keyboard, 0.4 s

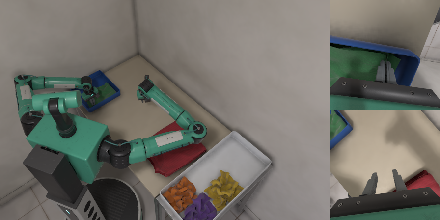R -117 1302 1094, -6 94 34, 98 0 17, 39. L -521 1516 1245, 0 100 0, -77 0 -64, 3. Base. Camera 1543, 0 79 61, 100 0 0

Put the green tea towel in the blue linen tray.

L> a1 r2 w1 z2
